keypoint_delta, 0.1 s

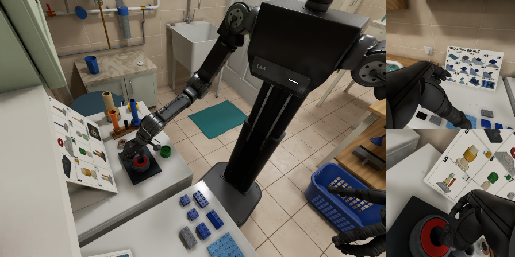R -191 674 446, 0 100 0, -93 0 -36, 8, tips 14 24 91, 15 50 92, 5 37 54, -8 35 49, -19 34 44. L 291 324 121, -59 77 25, 38 -1 92, 81, tips 13 10 103, 18 -89 104, 3 -90 105, -11 -90 102, -24 -88 86. Base. Camera 1581, 6 71 70, 100 -9 0

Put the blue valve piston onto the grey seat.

R493458524521499491489499483t499488501i498514499m500500505r500500503l500500503 L500500500500500500500500500
